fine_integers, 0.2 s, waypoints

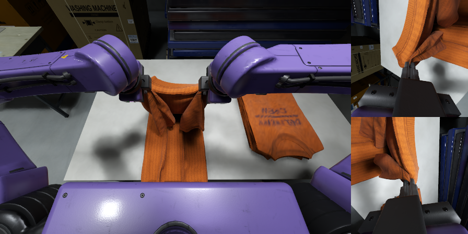R 400 -105 264, 53 0 -85, 85 0 53, 4. L 406 109 262, 53 0 -85, -85 1 -53, 3. Base. Head 0 60. Camera 118 0 586, 50 0 -87, 0 -100 0
40032,-10543,26411,19067,19056,5459,447,40615,10921,26237,-19035,19147,-5423,318,0,0,0,12,10491

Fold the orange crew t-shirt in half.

39972,-10541,26466,19084,19086,5368,0,40510,10934,26307,-19042,19139,-5444,82,-74,0,1,15,10491
